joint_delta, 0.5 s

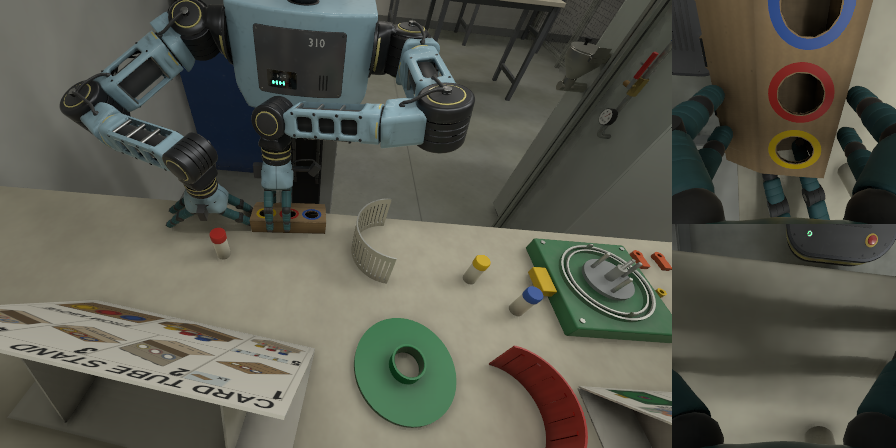R joints 53 47 -66 116 -105 105 148, 362 -174 2, -20 -6 -98, -11 99 -4, 112, tips 18 -95 113, 19 92 115, -19 95 112, -19 -94 113. L joints 90 13 -101 116 -104 84 111, 345 -26 34, 18 2 -98, 98 11 18, 90, tips 19 54 131, 19 -52 131, -19 -52 131, -19 54 131. Torso joints 670. Base. Camera 842 79 574, -66 4 -75, -3 100 8

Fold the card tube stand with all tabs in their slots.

R503489491492494511506500t499501501i500512485m500495504r500500500 L508488488509471508526501t500500500i500499500m500499500 B500500500
